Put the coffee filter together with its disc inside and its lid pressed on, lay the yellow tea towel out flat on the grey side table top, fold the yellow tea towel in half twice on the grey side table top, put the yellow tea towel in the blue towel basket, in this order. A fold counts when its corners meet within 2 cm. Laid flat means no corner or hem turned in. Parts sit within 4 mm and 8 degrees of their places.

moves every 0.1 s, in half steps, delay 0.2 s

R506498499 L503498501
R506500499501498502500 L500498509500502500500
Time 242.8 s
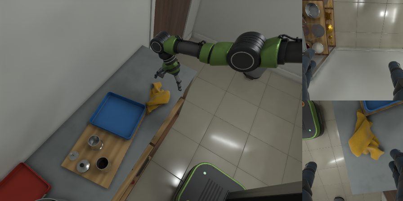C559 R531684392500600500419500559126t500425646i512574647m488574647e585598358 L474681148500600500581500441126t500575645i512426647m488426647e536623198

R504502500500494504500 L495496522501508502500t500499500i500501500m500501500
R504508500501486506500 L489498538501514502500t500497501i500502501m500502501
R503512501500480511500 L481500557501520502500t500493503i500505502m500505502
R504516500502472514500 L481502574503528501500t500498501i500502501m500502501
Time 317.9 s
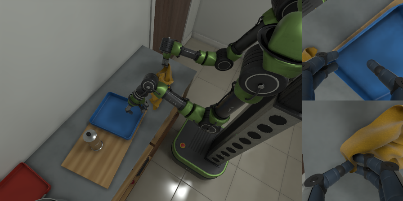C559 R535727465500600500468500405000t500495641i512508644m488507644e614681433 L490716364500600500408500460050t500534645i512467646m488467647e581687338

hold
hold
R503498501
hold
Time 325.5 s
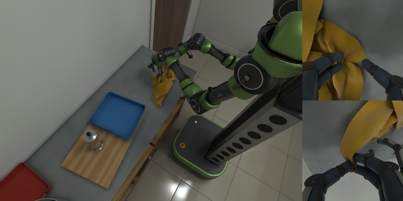C559 R543718468436577491478471407000t500495641i512508644m488507644e653687426 L518732448500600500435500576030t500524646i512477646m488477646e573683360

L502526499
L502520499
L502514499
L502508499
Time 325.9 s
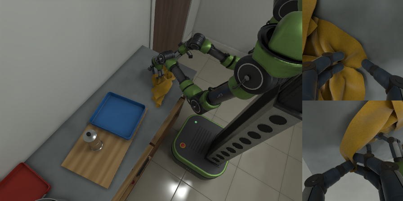C559 R543718468436577491478471407000t500495641i512508644m488507644e653687426 L518738448500600500435500576030t500524646i512477646m488477646e573683360

L501504497
hold
hold
Lm500499501
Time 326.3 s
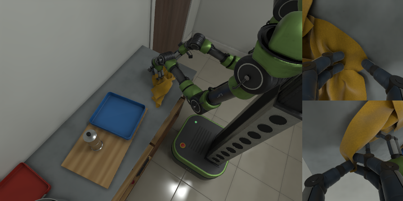C559 R543718468436577491478471407000t500495641i512508644m488507644e653687426 L518740448500600500435500576030t500524646i512477646m488477646e573683360

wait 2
L502502499497500497500
L502502499496500495500t500499500
L501502497496500495500t500495498i500504499m500503499
L501502497t500490497i500507498m500507498
Lt500487496i500510497m500510497
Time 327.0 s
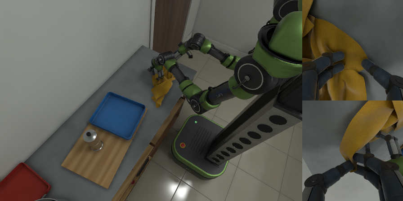C559 R543718468436577491478471407000t500495641i512508644m488507644e653687426 L518740448501600499435501576030t500524646i512477646m488478646e573682361

Lt500491497i500507498
Lt500496500i500504500m500504500
Lm500502501
Lt500508504i500495503m500494503
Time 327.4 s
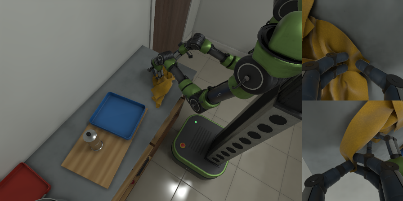C559 R543718468436577491478471407000t500495641i512508644m488507644e653687426 L518740448502600498435503576010t500512642i512486644m488486644e572682361

Lt500505503i500497502m500497502
Lt500505502m500497501
Lt500500501i500501500m500501500
Lt500494498i500506498m500505498
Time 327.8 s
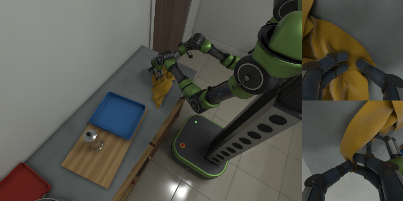C559 R543718468436577491478471407000t500495641i512508644m488507644e653687426 L518740448502600498435503576014t500515644i512484646m488484646e572682361

Lt500489496i500510497m500509497
Lt500489495i500509497m500509497
Lt500491496i500508497m500508497
Lt500494498i500505498m500506499
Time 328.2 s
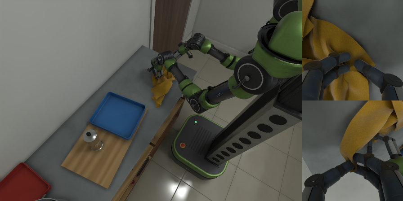C559 R543718468436577491478471407000t500495641i512508644m488507644e653687426 L518740448502600498435503576001t500508642i512490644m488490644e572682361

Lt500494498i500506498m500506498
Lt500491496i500508497m500508497
Lt500489494i500510496m500511496
Lt500487493i500512495m500512495
Lt500486492i500512494m500512494
Li500512494m500512494
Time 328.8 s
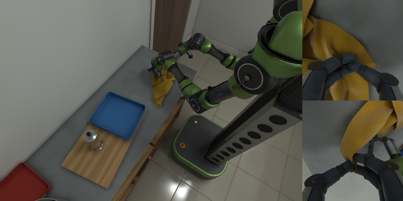C559 R543718468436577491478471407000t500495641i512508644m488507644e653687426 L518740448502600498435503576000t500502640i512496643m488496643e572682361

Li500512494
Lm500513494
Li500512494
Lt500508506i500496504m500496504
Lt500507506i500497504m500498503
L502496499t500504505i500499503m500500503
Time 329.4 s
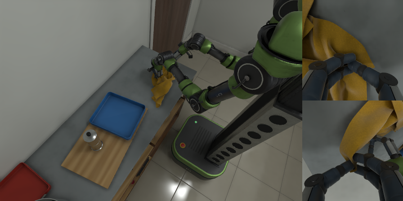C559 R543718468436577491478471407000t500495641i512508644m488507644e653687426 L518740448502600498435503576000t500501640i512497643m488497643e572682361

L500492500t500499502i500503501m500503501
L500486500t500497501i500504500m500504500
L499480498t500496500i500505500
L499474498t500489495i500509496m500510496
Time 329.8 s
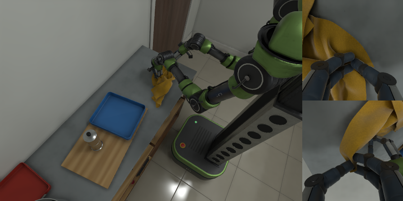C559 R543718468436577491478471407000t500495641i512508644m488507644e653687426 L518740448502600498435503576000t500505645i512495647m488496647e572682361

L499472498t500480488i500517491m500518491
L501472497t500484489i500513492m500514492
L505474496t500499496i500500497m500500497
L506476495t500506500i500495499m500494499
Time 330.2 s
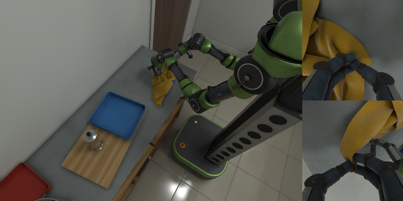C559 R543718468436577491478471407000t500495641i512508644m488507644e653687426 L518736448502600498435503576000t500502644i512498646m488499647e572682361

L508482494t500518502i500484501m500483501
L506488495t500523503i500476502m500483501
Lt500527502i500476502m500477501
Lt500519500i500480500m500479500
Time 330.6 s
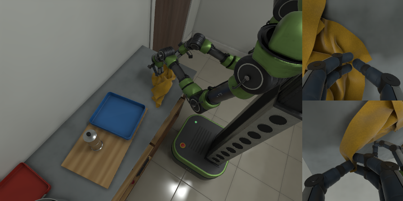C559 R543718468436577491478471407000t500495641i512508644m488507644e653687426 L519732447502600498435503576007t500513645i512489646m488489646e572682361

hold
hold
hold
L503498501497500497500i500499500
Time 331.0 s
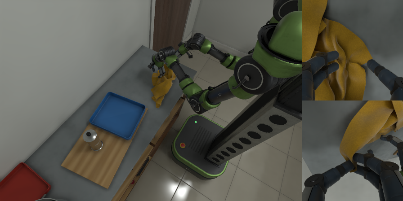C559 R543718468436577491478471407000t500495641i512508644m488507644e653687426 L519732447502600498435503576051t500535645i512466647m488467647e573682361

L503500503490500492500
L502502505482498484500
L500506509475498478500
L500508509471498476500
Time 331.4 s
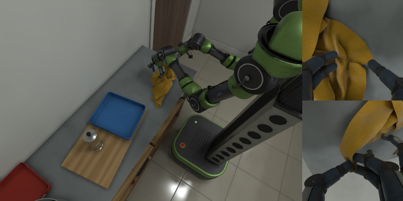C559 R543718468436577491478471407000t500495641i512508644m488507644e653687426 L519732448505600494435508576054t500536645i512465646m488465646e572682362

L500508509471498476500
L501510506478498481500
L501512502486500489500
L502516499493500494500
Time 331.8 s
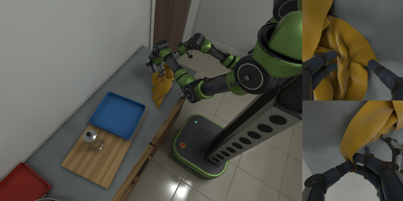C559 R543718469436577491478471407000t500495641i512508644m488507644e653687426 L519734449519596479437529572054t500536645i512465646m488465646e565676373

L500518500
L500516500
L500512500
hold
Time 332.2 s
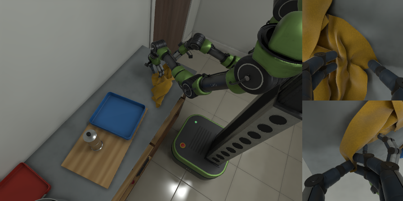C559 R543718468436577491478471407000t500495641i512508644m488507644e653687425 L520736449523594474438535570054t500536645i512465646m488465646e562673377

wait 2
R504498498502500499500 Lt500502501
R509498496501498497500
R521500493501498493500 Lt500503501
R532502492502498490500
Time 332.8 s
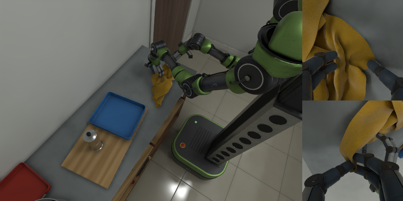C559 R543718468436577491478471407000t500495641i512508644m488507644e653687425 L519737450523594475437534570052t500534645i512465646m488465646e562673377

R542504490505498487500 Lt500504501
R546504490506496484500
R549504491505496482500
R549502491503496483500 Lt500505500
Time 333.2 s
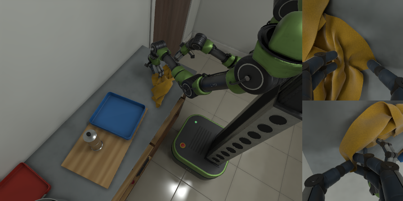C559 R547719467440580491478473406000t500495641i512508644m488507644e656687425 L519737450523594475437534570052t500534645i512465646m488465646e562673377

R549504491503498483500
R550504489505498482500
R547502488505496482500
R548502485505496482500
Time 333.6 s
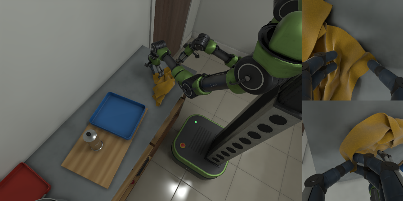C559 R556720466449586492478478405000t500495641i512508644m488506644e659686423 L519737450523594475437534570053t500535645i512465646m488465646e562673377

R544502487503496483500
R543502487504498485500 Lt500505501
R535502491
R525500493501498493500
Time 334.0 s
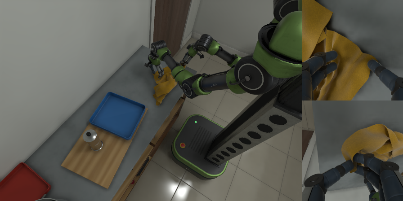C559 R564720464458591494478483404000t500495641i512508644m488506644e663686422 L519737450523594475437534570054t500536645i512465646m488465646e562673377

R514500496
hold
hold
hold
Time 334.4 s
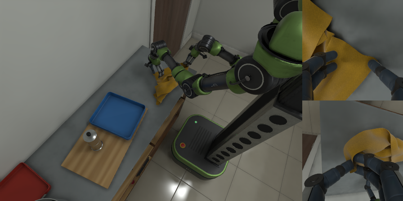C559 R569721463463593494478485404000t500495641i512508645m488506644e666685422 L519737450523594475438534570054t500536645i512465646m488465646e562673377

R501502497 L502504495503500501500
R501506497 L502506495504500505500
R500514496 L504508494509500509500
R498520496 L505510491512500512500
R499524498 L505510491515500513500
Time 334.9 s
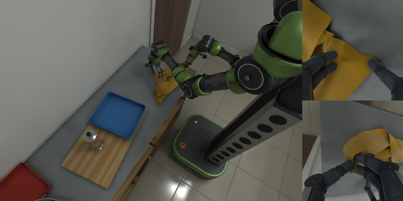C559 R569721463463593494478485404000t500495641i512508645m488506644e666685422 L519737450522595476437532571054t500536646i512465646m488465646e563674376

R497524499 L505510491517500514500
R497526499 L505510491517498514500
R497524497 L505510491517498514500
R497526497 L503510492515500515500
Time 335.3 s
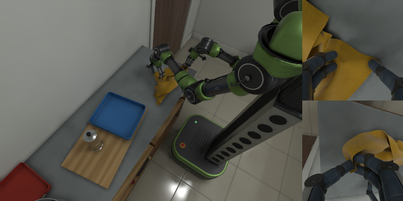C559 R569725463463593494478485404000t500495641i512508645m488506644e666685422 L520738449514598484435521573054t500537646i512465646m488465646e567678370

R497524497 L504510494515500515500t500502500
R497520497 L504508494512500512500
R497514497 L503506497510500508500
Lt500498500i500502500m500502500
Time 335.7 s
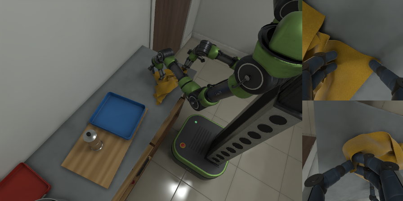C559 R568730462463593494478485404000t500495641i512508645m488506644e666685422 L520739449505600495434507575056t500538646i512465646m488465646e572681363

Lt500493499i500505500m500505500
L501502497t500492499
Li500505499m500505499
Lt500496500i500504500
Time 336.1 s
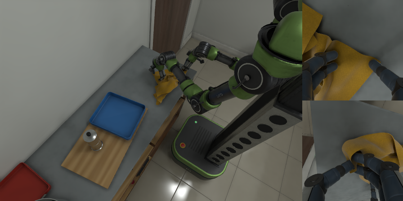C559 R567732462463593494478485404000t500495641i512508644m488506644e666685422 L520740448501600499434501575053t500537645i512467646m488467646e573683360

Lm500503500
Lt500499500
Lt500501500i500499500m500500501
Lt500503500i500497500m500497500
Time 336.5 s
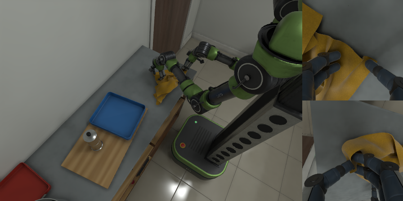C559 R567732462463593494478485404000t500495641i512508644m488506644e666685422 L520740448501600499434502575042t500530645i512471646m488471646e573683360

Lt500504500i500496500m500495500
Lt500504501i500496501
Li500496501m500496501
Lt500501501i500499501m500499501
hold
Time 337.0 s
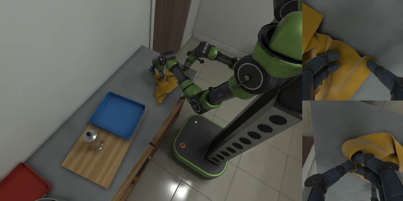C559 R567732462463593494478485404000t500495641i512508644m488506644e666685422 L520740448501600499434502575049t500533645i512468647m488467646e573683360

Lt500496499i500504499m500504499
Lt500493499i500506499m500506499
Lt500492499i500506499m500506499
Lt500490498i500508499m500508499
Li500507499m500507499
hold
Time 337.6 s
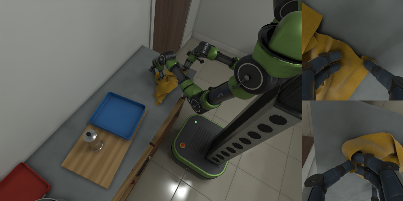C559 R567732462463593494478485404000t500495641i512508644m488506644e666685422 L520740448501600499434502575037t500527645i512473646m488472646e573683360

Lt500499500m500502500
Lt500501502i500500501m500500501
Lt500504502i500497501m500498501
Lt500504502i500496502m500498501
Lt500502501i500498501
Lt500498500i500502500m500502500
Lt500494498i500505499m500505499
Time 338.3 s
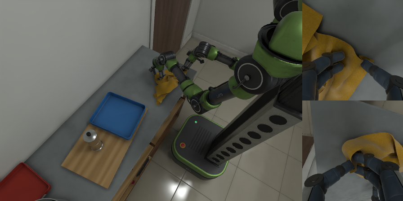C559 R567732462463593494478485404000t500495641i512508644m488506644e666685422 L520740448501600499434502575030t500524645i512476646m488476646e573683360

Lt500492498i500506499m500506499
Lt500492498i500507499m500507499
Lt500493498i500506498m500507498
Lt500494499i500506499m500506499
hold
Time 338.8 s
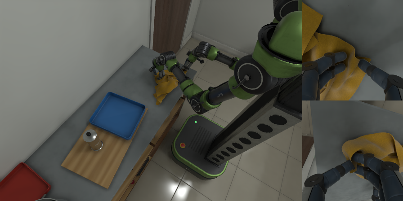C559 R567732462463593494478485404000t500495641i512508644m488506644e666685422 L520740448501600499434502575018t500517643i512482645m488481645e573683360

Lt500500501i500501501m500501501
hold
Lt500502502i500499501m500499501
Lt500502502i500499501
Lt500502501m500499501
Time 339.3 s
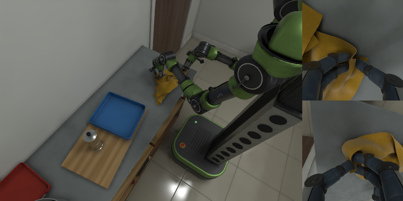C559 R567732462463593494478485404000t500495641i512508644m488506644e666685422 L520740448501600499434502575010t500513644i512486645m488486645e573683360

hold
Lt500501501
Lt500501501i500499501
hold
Lt500502500m500499500
L502502499t500500501
Lt500495498i500503499m500503499
Lt500490497i500506498m500507498
L502502499t500488495i500509497m500509497
Lt500491496i500508497m500508497
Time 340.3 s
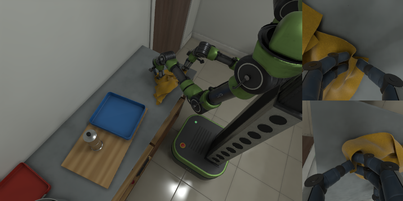C559 R567732462463593494478485404000t500495641i512508644m488506644e666685422 L520740448501600499434502575008t500512644i512487646m488487646e573683360

Lt500487494i500511496m500511496
Lt500487493i500512495m500512495
Lt500483490i500515493m500515493
Lt500482490i500516493m500516493
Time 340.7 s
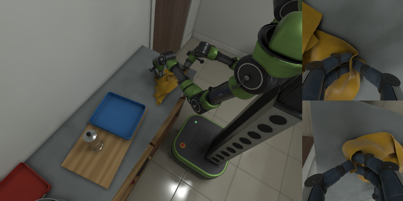C559 R567732462463593494478485404000t500495641i512508644m488506644e666685422 L520741448501600499434502575000t500506642i512491644m488491644e573683361

hold
hold
Lm500516493
hold
Lt500482490
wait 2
L501494497
R503496497 L502486495500498500500
R506488495 L506470489500496500500
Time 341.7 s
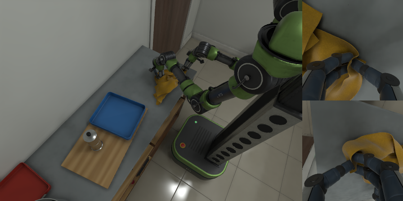C559 R567732462463593494478485404000t500495641i512508644m488506644e666685422 L520741448501600499434502575000t500505642i512493644m488492645e573683361

R509480491 L508454483500494500500
R513474490499498498500 L511440480502492499500
R512470488 L511432475502490499500
R513466485498496496500 L516434467501488497500
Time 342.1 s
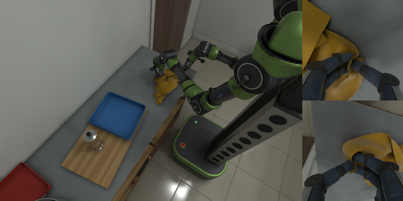C559 R568730462463593494478485404000t500495641i512508644m488506644e667685422 L521735447501600499432502573000t500505642i512493644m488492645e574683359

R513464481498496496500 L519436459501486497500
R515460476497494497500 L523442453501482497500
R516456473497494497500 L525448449501480497500
R519452474496494495500 L529448448501478497500
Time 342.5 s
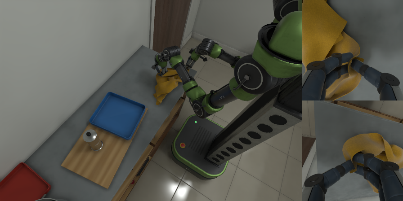C559 R571724459465593493480485403000t500495641i512508644m488506644e668685422 L524724441503600501427501568000t500505642i512493644m488492645e576684356

R519454474496494495500 L533450446501478497500m500517492
R518460472496494495500 L533458441501478497500
R519468469496494495500 L536466438501476497500
R520476467496492495500 L540478432500474496500
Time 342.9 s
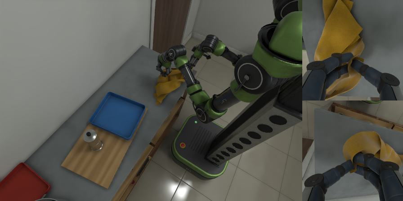C559 R574716455467594489483483403000t500495641i512508644m488506644e669684422 L529715432504600502419502558000t500505642i512493644m488492645e580686350

R519484465495492494500 L545484429500474496500
R520488462495492494500 L546490431501474497500
R519490463495492494500 L544492432503474497500
R519492465496492495500 L544492432503472497500
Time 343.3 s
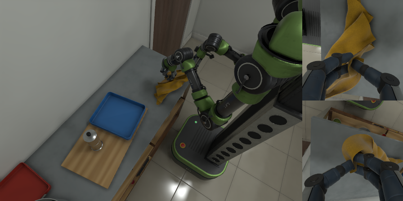C559 R577713449471595485486481403000t500495641i512508644m488506644e671684423 L535711421505600504411503545000t500505642i512493644m488492645e584687341

R519492465496492495500 L544492432502472495500
R520494462495492494500 L545494434501472497500
R520494461495492494500 L544498437501474497500
R520496461495492494500 L544500437501472497500
